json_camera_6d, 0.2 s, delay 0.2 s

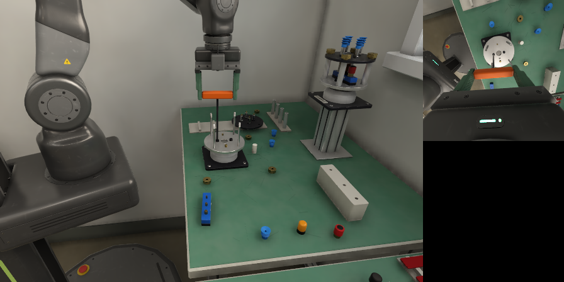R 16 -127 668, 1 86 51, 100 0 -1, 84. Base. Camera 1259, -1 -86 -51
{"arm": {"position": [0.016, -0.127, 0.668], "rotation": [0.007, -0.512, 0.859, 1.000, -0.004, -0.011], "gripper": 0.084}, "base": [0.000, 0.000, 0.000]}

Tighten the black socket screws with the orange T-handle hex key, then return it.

{"arm": {"position": [0.017, -0.124, 0.671], "rotation": [0.007, -0.512, 0.859, 1.000, -0.004, -0.011], "gripper": 0.074}, "base": [0.000, 0.000, 0.000]}
